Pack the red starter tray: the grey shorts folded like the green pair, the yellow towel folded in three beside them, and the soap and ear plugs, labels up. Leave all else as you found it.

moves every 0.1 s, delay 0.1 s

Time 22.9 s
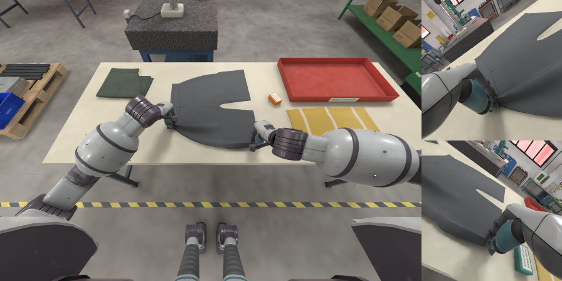C563 R557647324500600503503497600000t522547654i531564655m504557653e663575252 L454650356500600498497498400000t522457654i530436655m506436654e374625250 E500562

R500472516498499500500 L500484508498500500500
R499470519e498487514 L499483510498500500500
R499468522498500499500 L499482512498499500500
R499467524498500499500 L499481513498499500500
R498467528498500500500 L499481515497500500500
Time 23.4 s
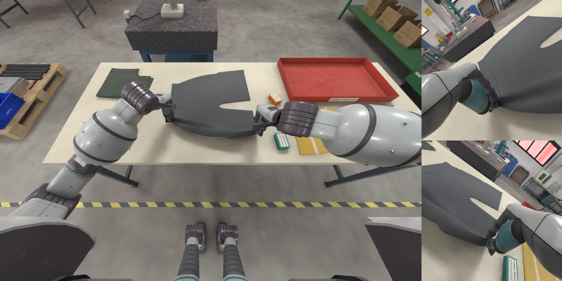C563 R557632333500600500503500600000t522547654i531564655m504557653e662569258 L453641361500600495498495400000t522457654i530436655m506436654e376623258 E500562

R499468531498499500500 L499481517497500500500
R499469534498499500500 L499482518497500500500
R499470537498500500500 L499483519497500500500
R498472539498500500500e489492526 L499484521498499500500
R498474540498499500500e488491526 L499485521498499500500
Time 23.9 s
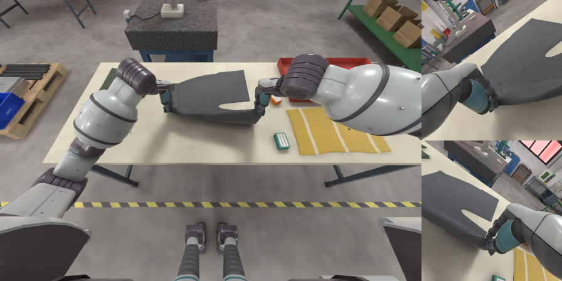C563 R557616350500600496502504600000t522547654i531564655m504557653e659566269 L453631369500599490498490401000t522457654i530436655m506436654e380621270 E500562

R498477541e486493525 L499487521498500500500
R498480542499500500500e485496525 L499488522498500500500
R498484542498500500500e484497525 L499491522498500500500
R499488541 L499493522498499500500
R499489540499500500500 L499494522498499500500
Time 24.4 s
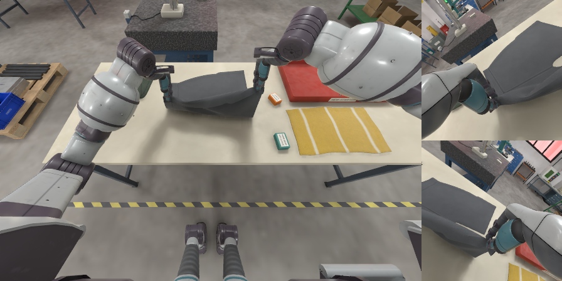C563 R557605372500600492501508600000t522547654i531564655m504557653e652563283 L453626380500599486499486401000t522457654i530436655m506436654e385617282 E500562

R498493538499500500500 L499496519498500500500
R498495536499500500500 L499497518498500500500
R499497533 L499498517
R499499529500500500500e488497515 L499499515499500501500
R499500525500499500500 L500499513
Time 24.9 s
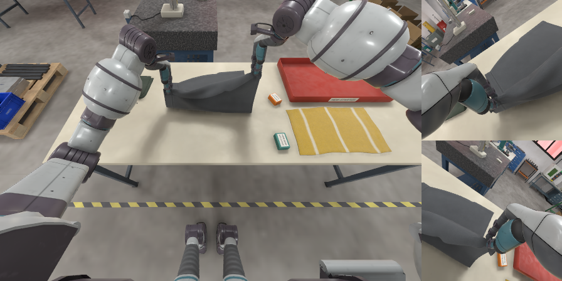C563 R557603390500599489501511599000t522547654i531564655m504557653e643563294 L453624390500598482500482402000t522457654i530436655m506436654e390614290 E500562

R499500522 L500500512499500500500
R499501518500500500500 L500501510
R500501511 L499500506
hold
hold
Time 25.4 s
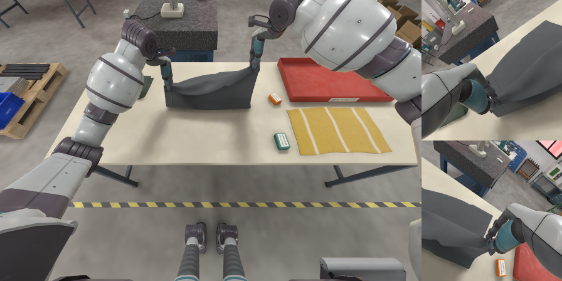C563 R557603399500599488501512599000t522547654i531564655m504557653e638562299 L453624394500598480500480402000t522457654i530436655m506436654e393612294 E500562

hold
hold
hold
hold
hold
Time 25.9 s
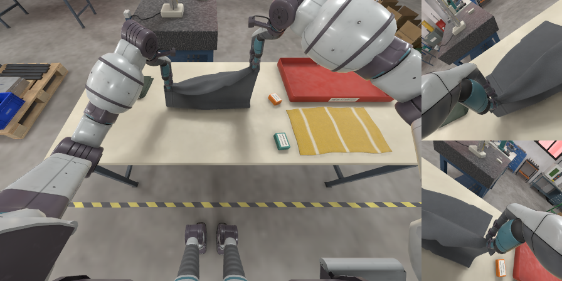C563 R557603399500599489501511599000t522547654i531564655m504557653e638562299 L453623395500598481500481402000t522457654i530436655m506436654e392612294 E500562

R500499505 L500498505
R499498511 L499496510499500500500
R499500519499500500500 L499498514
R499504524 L499502515499500500500
R498507527499499500500 L500504515499500500500
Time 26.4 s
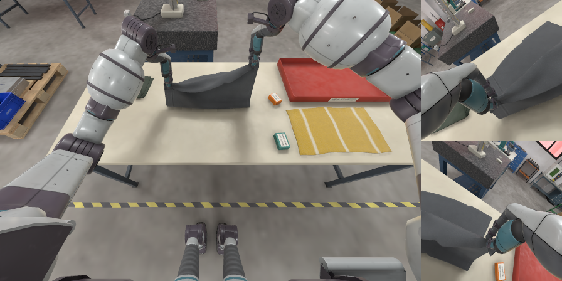C563 R557603405500599488501512599000t522547654i531564655m504557653e636562302 L453623399500598479500479402000t522457654i530436655m506436654e394611297 E500562

R499508529499499500500e483499514 L499504516498500500500
R499510531499500500500e480499515 L499505517498499500500
R499513534499500500500e478501516 L499506518
R498517535499500500500e475504517 L500510518498500500500
R498520536499500500500e474505517 L499512518498500500500
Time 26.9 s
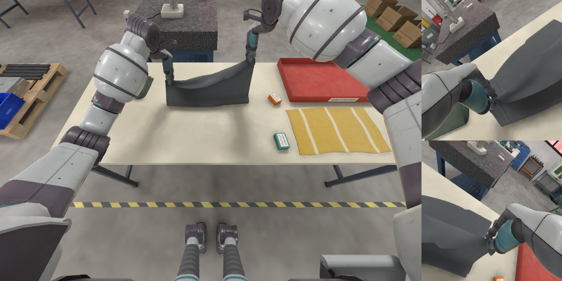C563 R556609421500599485500515599000t522547654i531564655m504557653e626562310 L453626407500597476501476403000t522457654i530436655m506436654e399608302 E500562

R498521536e472504516 L499511520499500500500
R499524534500500500500e470505516 L499514518498500500500
R499526532499499500500e469505515 L499514517
R499529531 L499516516499499500500
R498531529500500500500 L500518515498499500500
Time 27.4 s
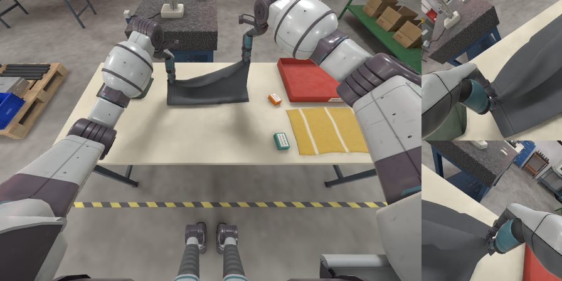C563 R556621438500598481499519598000t522547654i531564655m504557653e610565320 L452633417500596472501472404000t522457654i530436655m506436654e404605308 E500562

R498530526500500499500 L500516515498500500500
R499530523499500499500 L499516512499500500500
R499530520 L499517509499500500500
R499529517500500500500 L499516508499500500500
R499527514 L500515508499500501500
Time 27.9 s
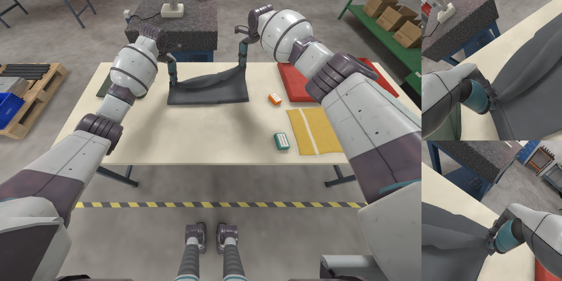C563 R556636450500598479499521598000t522547654i531564655m504557653e592568327 L452642423501595468501468405000t522457654i530436655m506436654e410604311 E500562

R499525512500500499500 L500514506499499501500
R500522510500500499500 L500512505499499500500
R499518507 L499509504499500500500
R500515505500500500500 L499508503
R500509503
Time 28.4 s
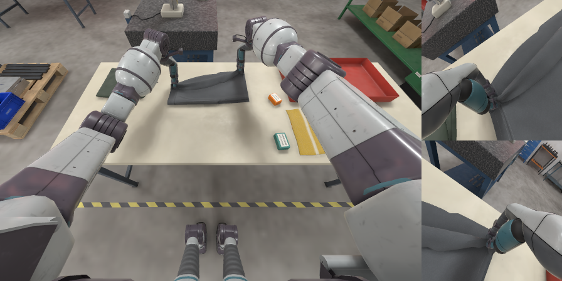C563 R556648455500597477498523597000t522547654i531564655m504557653e575568331 L452648426500594466502466406000t522457654i530436655m506436654e414604313 E500562

R500503502 L501502500
hold
hold
hold
R500500500
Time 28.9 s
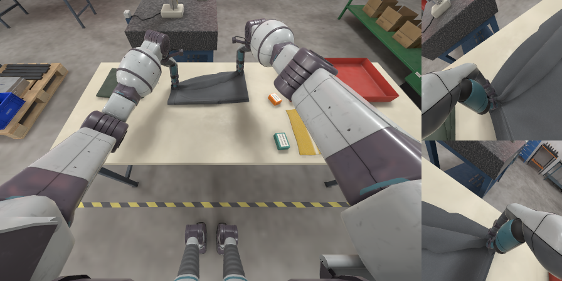C563 R556649456500597477498523597000t522547654i531564655m504557653e570568332 L452649426500594466502466406000t522457654i530436655m506436654e414604313 E500562

hold
Rt505539482i497474487m503492495 Lt504460482i498527487m500511494
R500500501501500500500t502522490i498488494m501502498 L500500501501500500500t502475490i499512494m500501497
R500500503t500496498i499511499m500516501 L500500503t500500497i500489500m500485500
R501500504502500500500t499481500i499521500m499531503 L500500503502500500500t500515499i500479500m501482500
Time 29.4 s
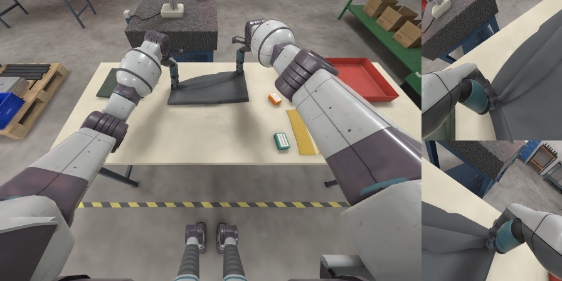C563 R556649456500598478498522598000t522547653i530565655m506560653e570568332 L452649426500594467502467406001t522456654i530435655m505435653e414604313 E500562

R500499504t500478500i499522500m500528501 L500499504502500500500t499519500i499478500m500481501
R501501502502500500500t500482501i500518500m501517500 L499500503502500500500t499518501i499481499m500485501
R499500503502499500500t500493500i500507499m500504499 L500499503503500500500t500507500i500493499m500492501
R501500503502500500500t500499501 L500500503t500501500m500497500
R499499503502500500500t500501500i500499500 L500500503502500500500
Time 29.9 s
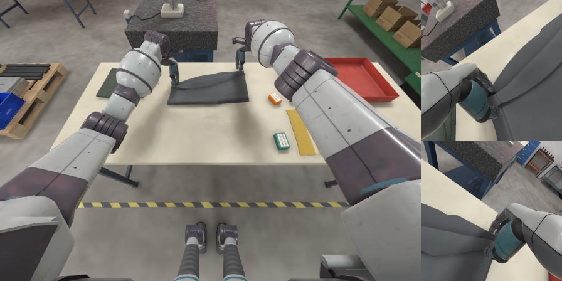C563 R556649458500598481498519598042t521527653i530589654m506589654e570568332 L452649428500596470502470404043t521474653i530410654m506411655e414604313 E500562

R500500503502500500500t500501500 L500500503502500500500t500499500i500501500
R500501503502500500500 L500500502502500500500
R500500503502500500500 L500500503502500500500
R500500503502500500500 L500500503503500500500
R500500503502500500500 L500501503
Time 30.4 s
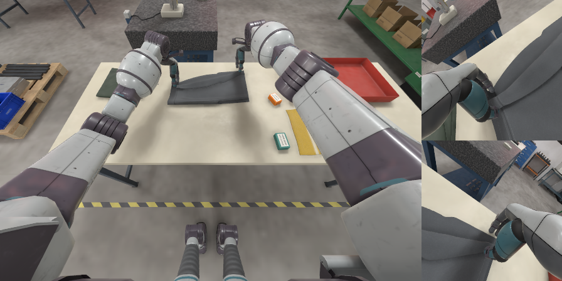C563 R556649460500599485498515599041t521528653i530588654m505589654e571569332 L452649430500596474502474404041t521473653i530411654m506411654e414605312 E500562

R500500504502500500500 L500500503503500500500
R500500506503500500500 L500499506504500500500e496499499
R500500507504500500500 L500500507505500500500
R500500507505500500500 L500500508505500500500
R500500507505500500500 L501500508506500500500
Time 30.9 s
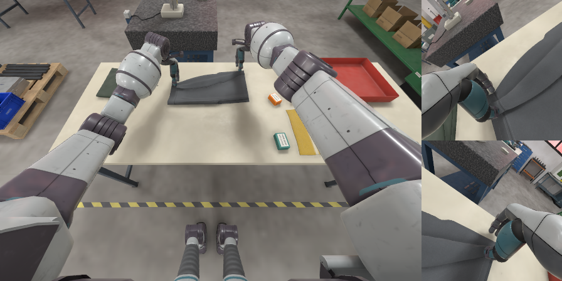C563 R556649463500599490498510599040t521528653i530588654m505589654e570569332 L452649433500598480502480402041t521473653i530412654m506411654e413605312 E500562

R501501507505500500500 L501500508506500500500
R500500507504500500500 L500500507506500500500
R500500507504500500500 L500500508506500500500
R499500508505500500500 L500500508506500500500
R501501507505500500500 L501500508506500500500
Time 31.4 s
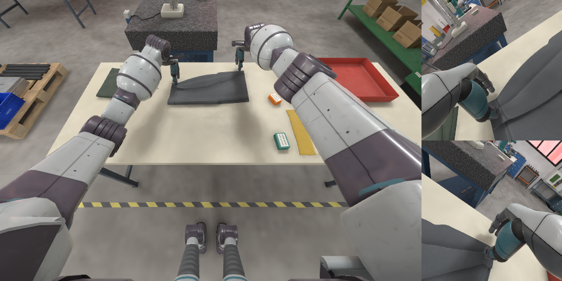C563 R556649467501600498498502600040t521528653i530588654m505589654e570570331 L453649438501600490502490400041t521473653i530412654m506411654e412606310 E500562

R501501507504500500500 L501500508506500500500
R501500508504500500500 L500500508506500500500
R499499507504500500500 L500500506505500500500
R499500504503500500500 L500501503
hold
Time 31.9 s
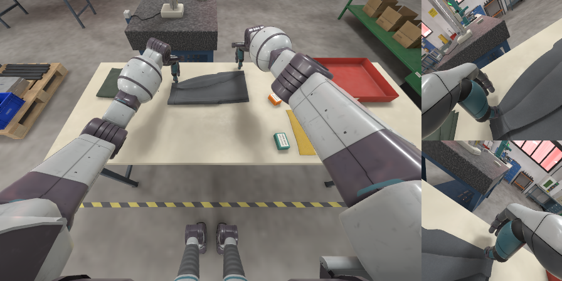C563 R557649470501600505498495600040t521528653i530588654m505589654e569570331 L453649442501600500502499400041t521473653i530412654m506411654e412608309 E500562

hold
L500500500
hold
R500500499 L499500499 B501500500
R500500497 L500500497 B503500500
R501501496 L500501496 B504500500
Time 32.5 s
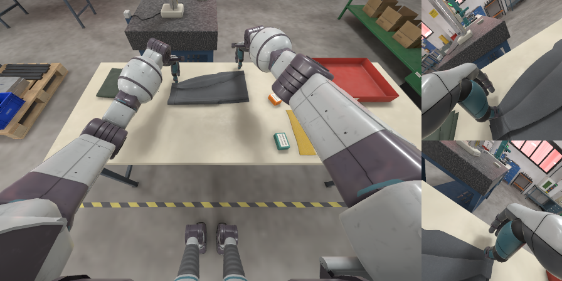C563 R556649471501600506498494600040t521528653i530588654m505589654e570571331 L453649442501600500502500400041t521473653i530412654m506411654e412608309 E500562

R501501495 L501501495 B506500500
R500500493e522503496 L500500493 B507500500
R500500491 L500500491 B509500500
R500501490 L500500490 B510501500
R500501489 L500501489 B512501500
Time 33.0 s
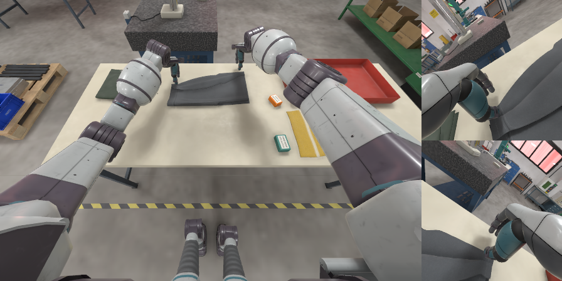C563 R556649467501600506498494600040t521528653i530588654m505589654e580573329 L453649438501600500502500400041t521473653i530412654m506411654e410610307 E500562

R501500488 L499501488 B513501500
R500500487 L500501487 B514500500
R501501486 L501500486 B515500500
R501500485 L501500484 B515500500
R500500484 L499499484 B516501500
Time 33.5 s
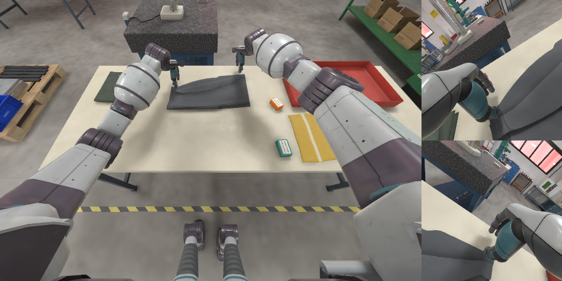C563 R556649461501600506498494600040t521528653i530588654m505589654e591577324 L453649432500600500502500400041t521473653i530412654m506411654e407613302 E500562

R500500483 L499500483 B517501500
R500500483 L500500483 B517500500
R500501484 L500501484 B517500499
R501501483e518501492 L501501483 B518500499
R501499484e518499492 L501500483e489503490 B518501500
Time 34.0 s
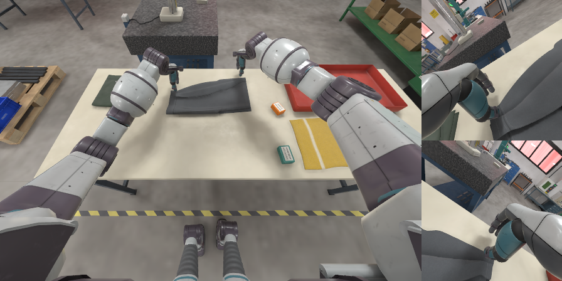C563 R556649452501600506498494600040t521528653i530588654m505589654e602579319 L453649423500600500502500400041t521473653i530412654m506411654e402617296 E500562

R500499484 L500500483 B517501500
R499501483 L499501484 B516501500
R500500484 L499499484 B516500500
R501500485 L501499485 B516500500
R501502486 L501501485 B515500500
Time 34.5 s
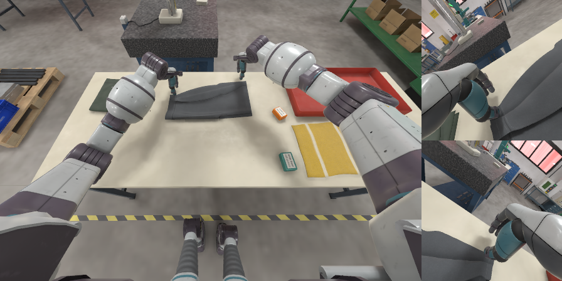C563 R556649444501600506498494600040t521528653i530588654m505589654e611580314 L452649415500600500502500400041t521473653i530412654m506411654e397619290 E500562

R500501487 L500501487 B514501500
R500499488 L499500488 B513501500
R499499489 L500500489 B511500500
R500500490 L500500490 B510500500
R502501491 L501500491 B509500500
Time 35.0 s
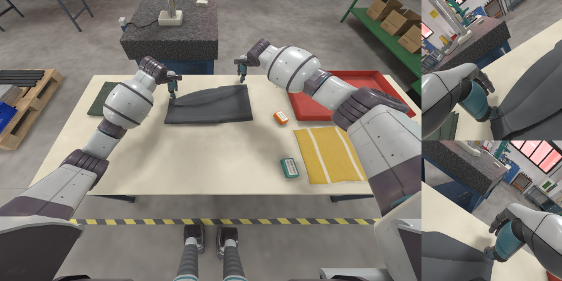C563 R556649437500600506498494600040t521528653i530588654m505589654e616581310 L452649408500600500502500400041t521473653i530412654m506411654e394620286 E500562

R501500493 L501499493 B507500499
R499500495 L500501494 B505500500
R499500496 L499500495 B504500500
R500498497
R500499499
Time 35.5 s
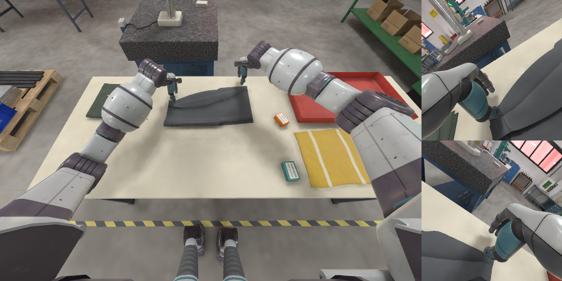C563 R555649433500600505498495600040t521528653i530588654m505589654e618582308 L452649404500600500502500400041t521473653i530412654m506411654e392621283 E500562

hold
hold
L500500500
hold
hold
hold
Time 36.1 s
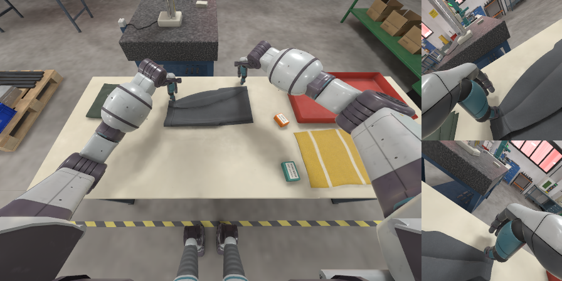C563 R556649433500600505498495600040t521528653i530588654m505589654e618582308 L452649404500600500502500400041t521473653i530412654m506411654e392621283 E500562

R499496498500498500500t500497500i500503500m500503500 L501497499500501500500t500503500i500497500m500497500
R499493496500495500500t500493500i500507500m500506500 L502494497500503500500t500507500i500493500m500493500
R499489494500491500500t500490500i500510500m500509500 L502490496500506500500t500510500i500490500m500490500
R498488493499489500500t500489500i500511500m500511500 L503490495500509500500t500511500i500489500m500489500
R497487491499487500500t500489500i500511500m500511500 L504489495500511500500t500511500i500489500m500489500
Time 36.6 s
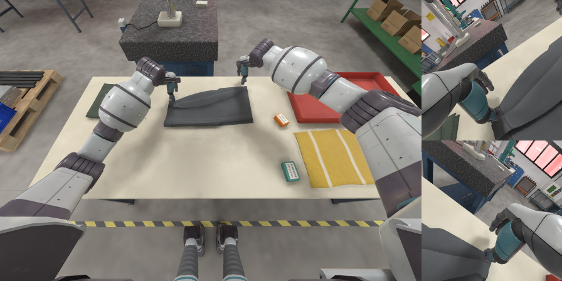C563 R555646431500600505489495599055t521520653i530596654m505596654e620581307 L453646403500600500496500400056t521480653i530404654m506403654e391620283 E500562

R496488490499486500500t500489500i500511500m500511500 L505489494500512500500t500512500i500489500m500489500
R497492489500486500500t500488500i500511500m500511500 L505490493500513500500t500512500i500489500m500489500
R496494488499485500500t500488500i500511500m500511500 L506493492499513499500t500512500i500489500m500489500
R495498486499484500500t500489500i500510500m501510500e509493496 L507496491499514499500t500510500i500490500m500490500
R495498484499484500500 L509498490500515499500i500494500m500494500
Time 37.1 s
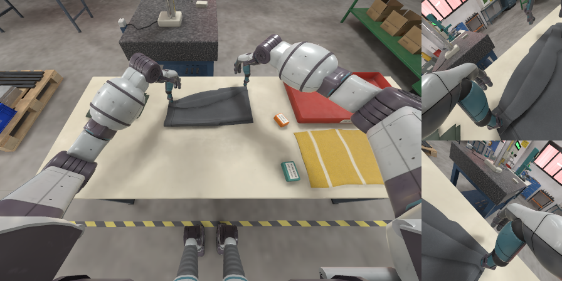C563 R553641426500600505464496593090t521503653i530613655m505613654e625577305 L456641399500600500474500403091t521498653i530386655m506386654e386617283 E500562

R494500481499484500500 L510500489500515500500
R493501479499483500500m500501500 L512501488500515500500
R493501478499483500500 L514500488500516499500
R492500477499482500500 L514500487499516499500
R491500476498482500500 L515500486499516500500
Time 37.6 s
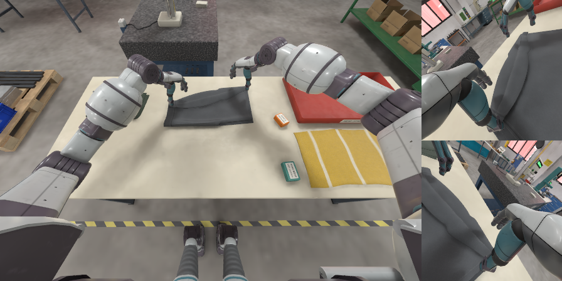C563 R549641416500600504438496579100t521497653i530618655m506618654e630576302 L462641393500600500448500415100t521503653i530382655m506382654e383615282 E500562

R491500476498482500500 L515500486500516500500
R492500475498482500500e505498497 L515500486500516499500
R492500476499482500500e505498497 L515499486499516499500
R492500477499482500500 L515499487499516500500
R492500478498483500500 L514500488500516500500
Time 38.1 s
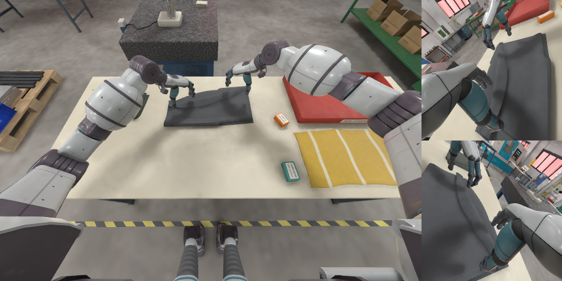C563 R544641403499600503416498555100t521497653i530618655m506618654e633575299 L469641386500600500426500433100t521503653i530382655m506382654e381613283 E500562

R493501480498483500500 L512502488500516499500
R493501481498483500500 L510502489499516499500
R493503483499484499500 L509504490499515500500
R493505485499484499500 L509507491499514500500
R494508487499485500500 L508509491499514500500
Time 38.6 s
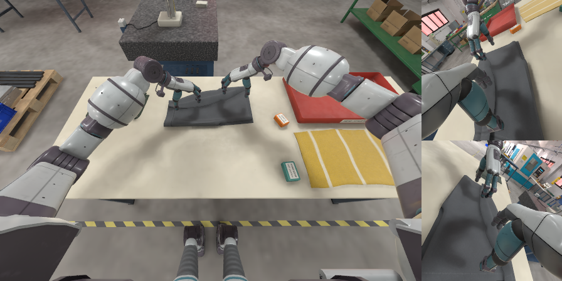C563 R540641394500600502404499528100t521497653i530618655m506618654e632577299 L475642380500600501410500457100t521503653i530382655m506382654e382612285 E500562

R495510488498485500500 L506509493500513500500
R496510490498486499500e492502506 L505509494500513500500
R496510491499487499500e492501506 L505509494499512500500
R497509493499488500500 L504507495499511500500
R497508494499489500500 L504505496500510500500
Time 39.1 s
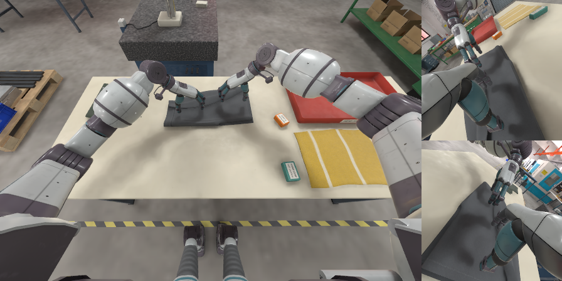C563 R538646388500600501400500503100t521497653i530618655m506618654e629579301 L478647376500600500402500479100t521503653i530382655m506382654e384612287 E500562

R498505496 L502504497500506500500
R499502499500498499500
L500500500
hold
L500501500
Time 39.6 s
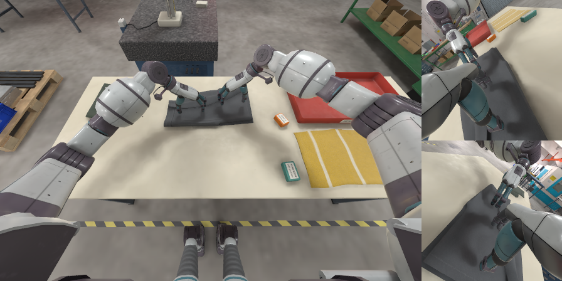C563 R537648387500600500400500495100t521497653i530618655m506618654e627580303 L479648375500600500401500486100t521503653i530382655m506382654e385612288 E500562

R500502500 L500502500
R500504500500500501500 L500504499
R500506500 L500506499500501499500
R501506500 L500506499
R500506500 L500505499
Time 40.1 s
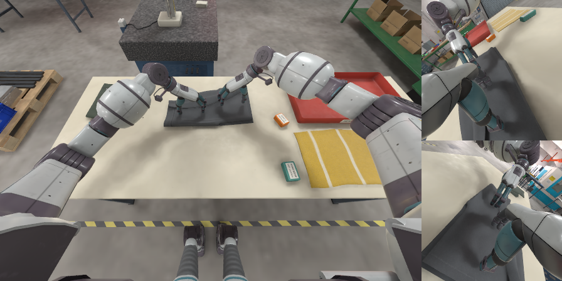C563 R537650387499600500400499495100t521497653i530618655m506618654e626581302 L479650375501600500401501486100t521503653i530382655m506382654e385612288 E500562

R500506500500499501500 L500505499
hold
L500502500500500499500
L500500500
hold
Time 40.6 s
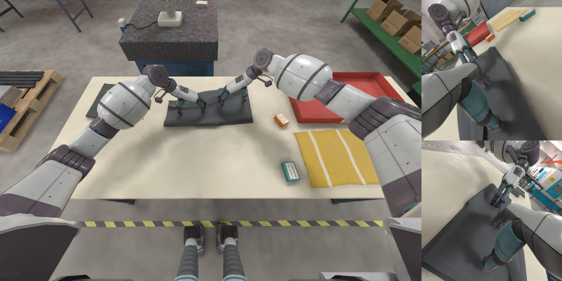C563 R537652387498600500400498494100t521497653i530618655m506618654e626582302 L479651374502600500401502487100t521503653i530382655m506382654e385613287 E500562

hold
R500501500
L500501500
R500501500
R500501500 L500501500
L500501500
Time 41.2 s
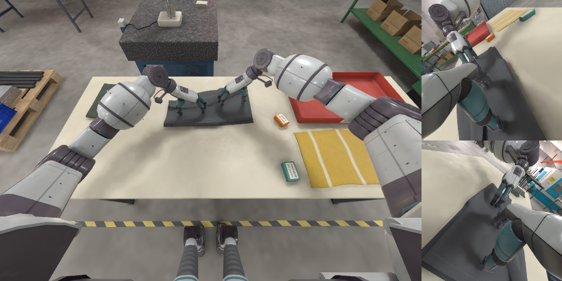C563 R537652387498600500400498494100t521497653i530618655m506618654e626582302 L479652374502600500401502487100t521503653i530382655m506382654e385613287 E500562

R500501500
R500501500 L500501500
R500502500 L500501500
hold
R500501500 L500501500
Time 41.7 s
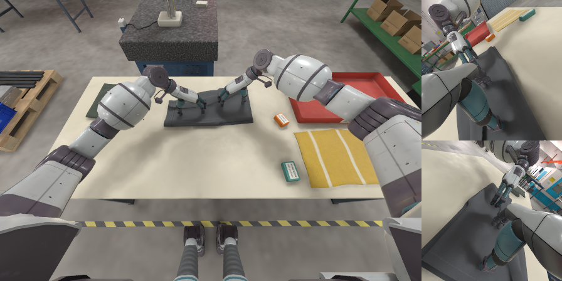C563 R537653387498600500400498494100t521497653i530618655m506618654e626583302 L479652374502600500401502487100t521503653i530382655m506382654e385614286 E500562

hold
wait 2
R500500505 L500500503500499500500
R500500509 L500500507
R499500512 L499500510500499500500
R499500513 L499500511500499500500
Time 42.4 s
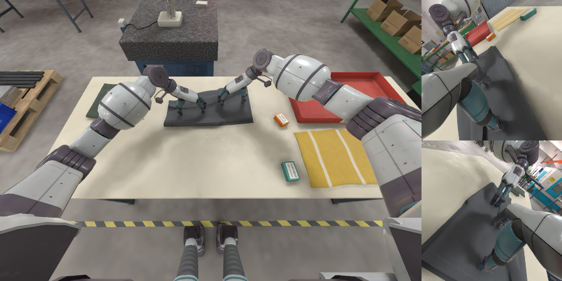C563 R537653389498600500400498494100t521497653i530618655m506618654e624583303 L479652376502600500401502486100t521503653i530382655m506382654e386614287 E500562

R499500514 L499499512500498500500
R499500515 L499499512500498500500
R499500516500499500500 L499499512501498501500
R498500516 L499500513501498501500
R499500516 L498500513500498500500
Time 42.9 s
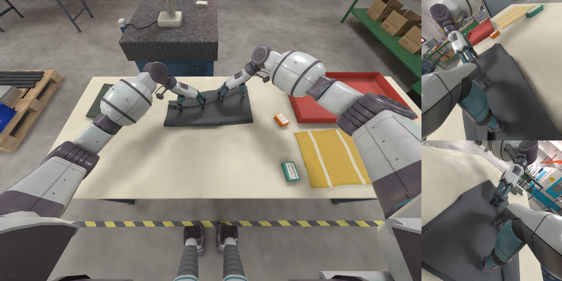C563 R537653396498600500400498494100t521497653i530618655m506618654e618583307 L478652382501600500401501483100t521503653i530382655m506382654e389613290 E500562

R498500516 L498500513500498500500
R499499517500499499500 L498500513500498500500
R498499517e484494512 L498500513501498500500
R499500516e486494511 L498501513500498500500
R499501515e486496509 L498500512500498500500
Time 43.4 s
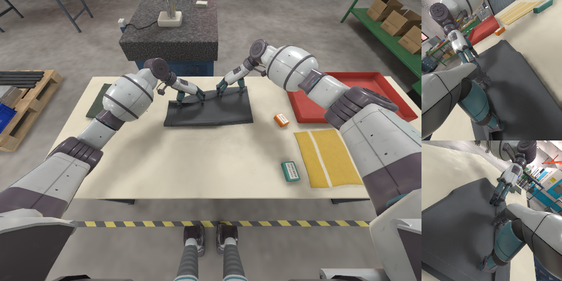C563 R537653405498600499400498492100t521497653i530618655m506618654e610582313 L477652388501600500402501479100t521503653i530382655m506382654e391612294 E500562

R499499515 L499499512
R499499514 L498499511501498500500
R499500512 L498501510
R499501510500499500500 L498501508
R499500506 L499500505500499500500
